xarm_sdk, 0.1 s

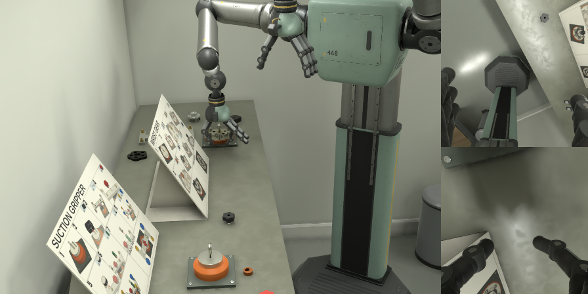R 261 -432 71, -2 1 -100, -43 90 2, 44, tips 0 -33 145, 23 98 133, 0 29 147, -23 100 131. L 482 -55 451, 0 0 -100, 0 -100 0, 126, tips 0 76 145, 23 -74 147, 0 -74 147, -23 -74 147. Base. Camera 1690 546 826, -75 -51 -41, -55 84 -5
right.set_servo_cartesian([260.9, -431.7, 71.5, 179.0, -0.5, -154.6])
right.set_gripper_position(299)
right.move_thumb(0.0, -33.1, 144.9)
right.move_index(23.0, 98.2, 133.0)
right.move_middle(0.0, 28.9, 146.5)
right.move_ring(-23.0, 100.3, 131.3)
left.set_servo_cartesian([482.3, -55.1, 451.2, -179.9, 0.1, 0.0])
left.set_gripper_position(850)
left.move_thumb(0.0, 75.7, 144.9)
left.move_index(23.0, -74.1, 146.5)
left.move_middle(0.0, -74.1, 146.5)
left.move_ring(-23.0, -74.1, 146.5)
base.move(0.0, 0.0, 0.0)

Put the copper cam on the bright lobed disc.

right.set_servo_cartesian([312.3, -395.9, 70.0, 179.3, -0.2, -138.5])
right.set_gripper_position(260)
right.move_thumb(0.0, -31.0, 144.9)
right.move_index(23.0, 102.3, 128.6)
right.move_middle(0.0, 26.2, 146.5)
right.move_ring(-23.0, 102.3, 129.5)
left.set_servo_cartesian([482.2, -54.9, 451.2, -179.8, 0.1, 0.0])
base.move(0.0, 0.1, 0.0)
